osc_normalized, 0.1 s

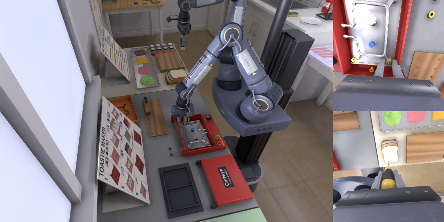R 320 -354 1110, 0 0 -100, 0 -100 0, 29. L 428 87 859, 0 0 -100, 100 0 0, 22. Base. Camera 662 840 1691, -14 -71 -69, -98 20 -1

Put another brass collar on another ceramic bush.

[0.000, 0.000, 0.000, 0.000, 0.000, 0.000, 0.99, 0.000, 0.001, 0.021, 0.000, 0.000, 0.000, 0.49, 0.000, 0.000, 0.000]
